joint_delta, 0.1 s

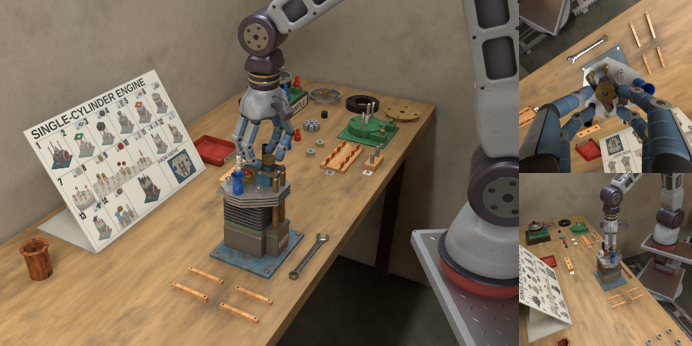R joints 25 12 116 0 52 -54, 694 -189 234, 0 0 -100, 87 49 0, 33, tips 18 -24 147, 18 25 147, -18 25 147, -18 -24 147. Torso joints 399. Base. Camera 755 753 761, -5 -85 -52, -100 6 0

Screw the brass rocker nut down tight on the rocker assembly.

R490504495499502201499t500499500i500500499m500500500r500500500 B500500500
